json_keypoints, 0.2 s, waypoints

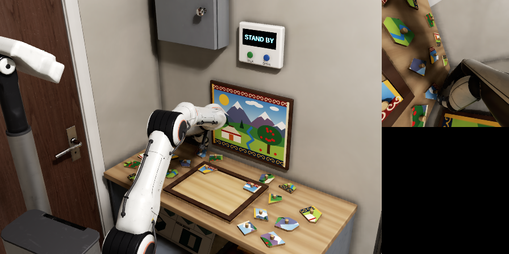R 855 198 55, 57 0 -82, 6 100 4, 10, tips 21 44 177, 22 89 178, 9 62 105, -14 57 94, -31 55 85. Base. Camera -583 -567 952, 78 44 -45, 47 -88 -5
{"arm": {"points": [786.5, 197.9, 153.2, 854.1, 182.9, 54.0, 855.8, 213.1, 55.2], "thumb": [20.8, 43.7, 176.8], "index": [22.1, 88.5, 178.2], "middle": [8.8, 62.1, 105.1], "ring": [-13.9, 56.8, 94.2], "little": [-30.6, 55.2, 85.0]}, "base": [0.0, 0.0, 0.000]}

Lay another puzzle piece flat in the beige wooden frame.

{"arm": {"points": [786.1, 196.9, 142.8, 853.6, 182.7, 43.6, 855.3, 212.0, 44.8], "thumb": [21.3, 45.8, 176.8], "index": [22.0, 86.9, 178.2], "middle": [9.0, 62.3, 105.4], "ring": [-14.0, 57.2, 93.9], "little": [-30.1, 55.7, 84.5]}}
